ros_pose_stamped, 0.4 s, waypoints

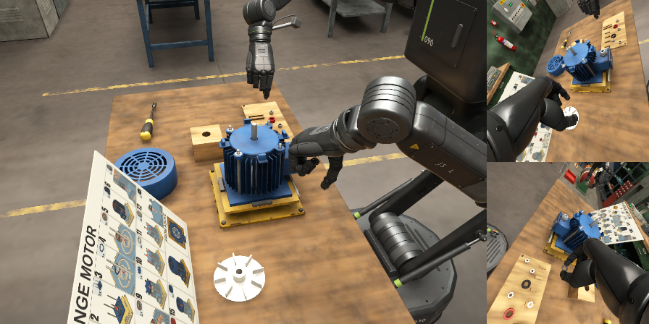R 475 -151 186, 0 0 -100, 18 98 0, 3, tips 15 34 124, 16 60 125, 6 44 66, -10 41 59, -21 41 54. L 494 282 243, 0 0 -100, -57 82 0, 22, tips 15 -21 124, 15 -72 125, 6 -44 74, -10 -40 66, -21 -39 59. Base. Camera 720 755 702, -15 -76 -64, -98 20 -1
right_pose: {position: {x: 0.4747, y: -0.1513, z: 0.1860}, orientation: {x: 0.089, y: 0.996, z: 0.000, w: 0.002}}
right_gripper: {position: 0.0029}
right_thumb: {thumb_x: 0.0152, thumb_y: 0.0341, thumb_z: 0.1243}
right_index: {index_x: 0.0156, index_y: 0.0603, index_z: 0.1251}
right_middle: {middle_x: 0.0065, middle_y: 0.0439, middle_z: 0.0663}
right_ring: {ring_x: -0.0096, ring_y: 0.0414, ring_z: 0.0589}
right_little: {little_x: -0.0215, little_y: 0.0410, little_z: 0.0538}
left_pose: {position: {x: 0.4944, y: 0.2819, z: 0.2434}, orientation: {x: -0.298, y: 0.954, z: 0.000, w: 0.002}}
left_gripper: {position: 0.0221}
left_thumb: {thumb_x: 0.0151, thumb_y: -0.0211, thumb_z: 0.1245}
left_index: {index_x: 0.0154, index_y: -0.0725, index_z: 0.1252}
left_middle: {middle_x: 0.0064, middle_y: -0.0439, middle_z: 0.0743}
left_ring: {ring_x: -0.0097, ring_y: -0.0401, ring_z: 0.0662}
left_little: {little_x: -0.0214, little_y: -0.0389, little_z: 0.0594}
base: {forward: 0.0000, left: 0.0000, turn_left: 0.000}

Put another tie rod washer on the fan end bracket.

right_pose: {position: {x: 0.4952, y: 0.0107, z: 0.2303}, orientation: {x: 0.089, y: 0.996, z: -0.001, w: 0.000}}
right_gripper: {position: 0.0000}
right_thumb: {thumb_x: 0.0154, thumb_y: 0.0385, thumb_z: 0.1232}
right_index: {index_x: 0.0162, index_y: 0.0556, index_z: 0.1238}
right_middle: {middle_x: 0.0064, middle_y: 0.0439, middle_z: 0.0661}
right_ring: {ring_x: -0.0097, ring_y: 0.0415, ring_z: 0.0586}
right_little: {little_x: -0.0211, little_y: 0.0410, little_z: 0.0538}
left_pose: {position: {x: 0.4949, y: 0.2830, z: 0.2428}, orientation: {x: -0.298, y: 0.954, z: -0.001, w: 0.002}}
left_gripper: {position: 0.0219}
left_thumb: {thumb_x: 0.0151, thumb_y: -0.0212, thumb_z: 0.1245}
left_index: {index_x: 0.0153, index_y: -0.0730, index_z: 0.1252}
left_middle: {middle_x: 0.0063, middle_y: -0.0439, middle_z: 0.0745}
left_ring: {ring_x: -0.0097, ring_y: -0.0404, ring_z: 0.0658}
left_little: {little_x: -0.0209, little_y: -0.0388, little_z: 0.0595}
